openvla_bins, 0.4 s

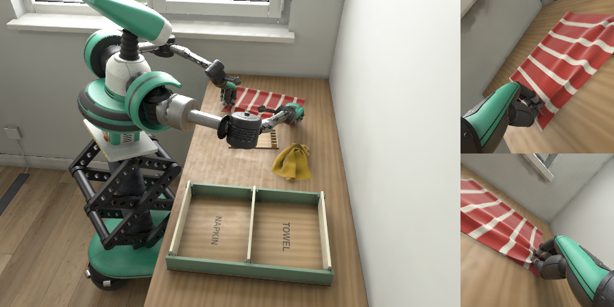R 253 -137 1621, 13 50 86, 36 -83 43, 0, tips 16 54 119, 24 59 126, 3 53 124, -12 50 122, -27 53 110. L -8 -215 1700, -8 83 56, -55 43 -72, 0, tips 12 -54 118, 24 -54 125, 3 -60 126, -13 -52 122, -28 -53 109. Base. Camera 975, 0 -75 -66

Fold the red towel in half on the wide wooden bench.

127 128 127 129 116 119 0 128 128 128 128 128 128 128 128 128 128 128 128 128 128 128 120 139 116 129 117 118 0 128 128 128 128 128 128 128 128 128 128 128 128 128 128 128 128 128 128
